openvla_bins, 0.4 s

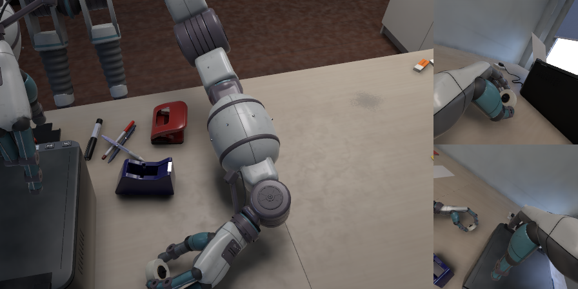R -283 7 590, -1 64 77, 24 75 -62, 83, tips 21 -14 152, 22 125 154, 8 54 93. L -105 249 734, -87 35 35, 9 -59 80, 44, tips 22 -24 153, 34 -89 155, 9 -88 154. Camera 764, 1 -64 -77

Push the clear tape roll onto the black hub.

128 128 128 128 128 128 179 128 128 128 128 128 128 128 128 128 130 131 128 159 114 117 64 128 128 128 128 128 128 128 128 128
